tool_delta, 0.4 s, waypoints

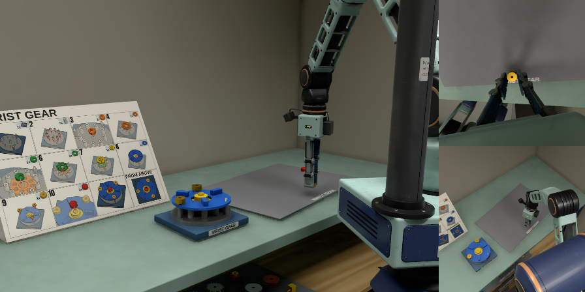R 257 331 1208, 0 100 0, 48 0 88, 25. Base. Camera 386, 0 19 98, 100 0 0

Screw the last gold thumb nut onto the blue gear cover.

R510468461501500449495 B500500500
